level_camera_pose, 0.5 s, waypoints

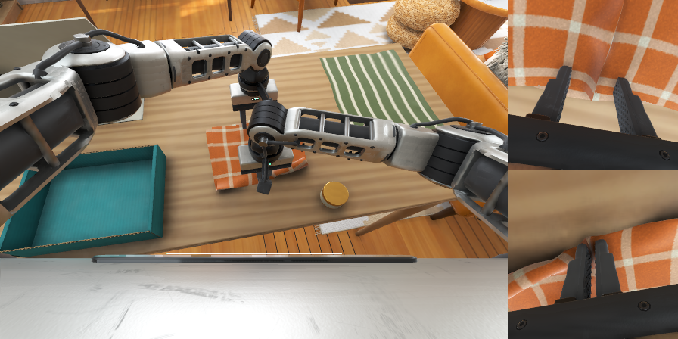R 23 509 241, 0 100 0, -99 0 -17, 7. L -1 499 403, 1 100 -7, -99 -1 -17, 45. Base. Head 0 63. Camera 523, 0 89 45, 100 0 0
R506627310500600500401500483007 L500625351501600493401499483045 B500500500 E500500

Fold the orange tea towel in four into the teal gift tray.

R506628310500600500401500483004 L499625357499600499401499484045 E501500
